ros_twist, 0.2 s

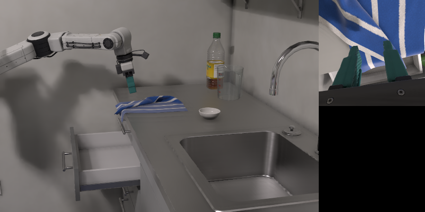R 398 -667 987, -2 -20 -98, -100 9 0, 36. Camera -1386 -374 1452, 93 -22 -29, -22 -97 0

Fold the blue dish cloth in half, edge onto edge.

twist: {linear: {x: 0.139, y: -0.176, z: 0.004}, angular: {x: -0.46, y: 0.04, z: 0.08}}
gripper: {position: 0.036}
